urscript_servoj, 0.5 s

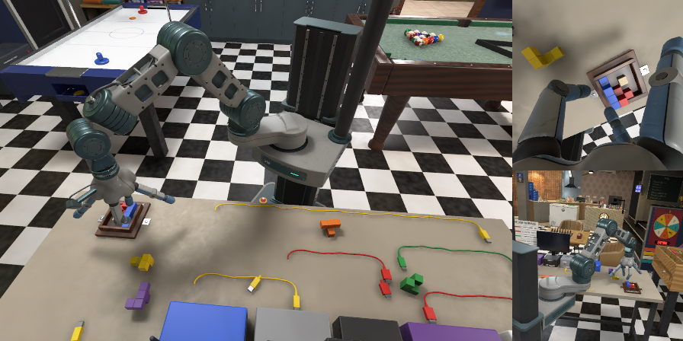R joints 43 -27 30 93 2 55 116, 592 -240 94, 3 -3 -100, -69 -72 0, 41, tips 0 -29 158, 124 0 138, 0 30 157, -124 0 138. Torso joints 559. Base. Camera 748 293 695, -59 -37 -72, -54 84 1
servoj([0.7543, -0.4730, 0.5161, 1.6295, 0.0333, 0.9585, 2.0280])
rq_move(190)
set_thumb([0.000, -0.029, 0.158])
set_index([0.124, 0.000, 0.138])
set_middle([0.000, 0.030, 0.157])
set_ring([-0.124, 0.000, 0.138])
set_torso([0.559])
set_base([0.000, 0.000, 0.0000])

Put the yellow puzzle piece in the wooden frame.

servoj([0.7420, -0.6307, 0.5724, 1.5670, -0.0306, 0.9208, 1.3801])
rq_move(220)
set_thumb([0.000, -0.023, 0.156])
set_index([0.124, 0.000, 0.139])
set_middle([0.000, 0.022, 0.155])
set_ring([-0.123, 0.000, 0.138])
set_base([0.000, 0.000, 0.0002])
